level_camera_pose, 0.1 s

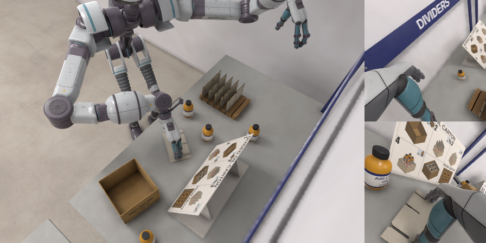R -37 1191 687, -3 100 -3, 34 -2 -94, 119, tips 25 -11 152, 34 130 154, 8 131 155. L 493 774 1024, 0 100 0, -46 0 89, 119, tips 21 13 152, 30 -130 154, 6 -130 154. Base. Camera 1213, 1 82 57, 100 -1 0
R491798422497600497534498406119t500500500i500500500m500500500 L623693506500600500454500589119t500500500i500500500m500500500 B500500500

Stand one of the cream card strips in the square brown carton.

R488799421497600496546498411117t498503501m500499500
